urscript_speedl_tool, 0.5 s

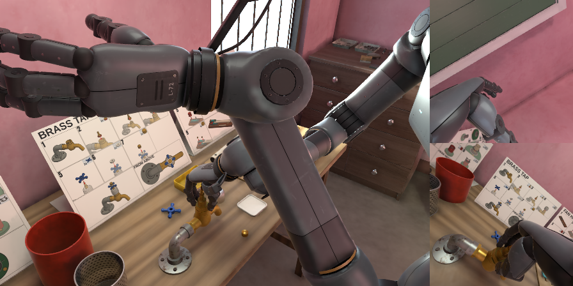R -29 601 636, -1 100 0, -76 -1 66, 25, tips 10 26 122, 25 67 124, 6 68 125, -14 43 56. L -157 96 332, -86 -17 49, 49 2 87, 96, tips 17 13 122, 29 -106 123, 6 -107 125, -18 -107 121. Base. Camera 721, 0 55 84, 100 0 0

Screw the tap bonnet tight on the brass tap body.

speedl(in_tool([0.000, 0.000, 0.001, 0.00, 0.00, -0.01]), a=5) # right
rq_move(109) # right
set_thumb([0.010, -0.032, 0.002]) # right
set_index([0.003, 0.033, 0.003]) # right
set_middle([0.000, 0.028, 0.000]) # right
set_ring([0.000, -0.006, 0.014]) # right
speedl(in_tool([0.000, 0.000, 0.000, 0.00, 0.00, 0.00]), a=5) # left
rq_move(0) # left
set_thumb([0.000, 0.000, 0.000]) # left
set_index([0.000, 0.000, 0.000]) # left
set_middle([0.000, 0.000, 0.000]) # left
set_ring([0.000, 0.000, 0.000]) # left
set_base([0.000, 0.000, 0.000])
